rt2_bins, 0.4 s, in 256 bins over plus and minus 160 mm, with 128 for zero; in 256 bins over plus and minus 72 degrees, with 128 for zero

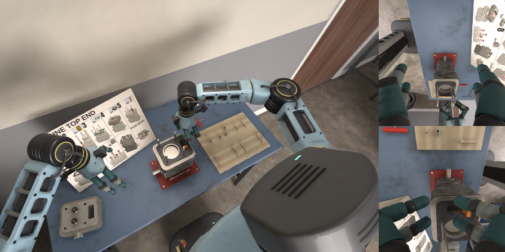R 475 -48 208, -8 3 -100, -100 -1 8, 32, tips 19 -24 109, 19 24 109, -19 24 109, -19 -24 109. L 415 257 304, 0 -31 -95, 100 1 -1, 112, tips 19 67 131, 19 -66 131, -19 -66 131, -19 66 131. Base. Camera 117 174 923, 45 -30 -84, -48 -88 6

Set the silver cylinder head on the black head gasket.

0 128 115 146 128 128 128 182 128 128 128 128 128 128 128 128 128 128 128 128 128 128 128 128 128 128 1 128 128 128 128 128 128 128 128 128 128 128 128 128 128 128
